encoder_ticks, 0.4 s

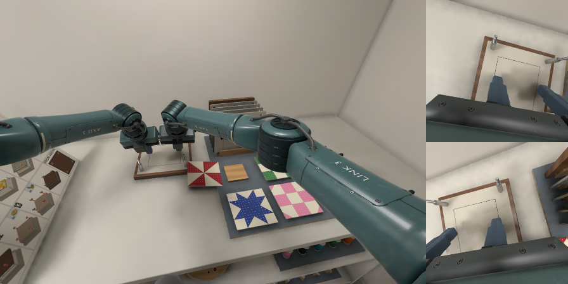R joints 81 -2 -91 41 -113 63 -128, 672 0 50, 42 3 -91, -5 -100 -6, 0. L joints 91 14 -114 56 -91 50 44, 677 107 50, 42 -7 -91, -6 -100 6, 0. Torso joints 336. Base. Head -12 38. Camera 114 -17 497, 77 -16 -61, -20 -98 0
2966,2023,1008,2511,767,2768,592,0,3085,2209,755,2681,1016,2620,2548,0,336,0,0,2048,1917,2478

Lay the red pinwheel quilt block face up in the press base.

3002,2064,1014,2586,775,2809,616,30,3129,2239,760,2737,1017,2653,2567,0,336,0,0,2048,1918,2478
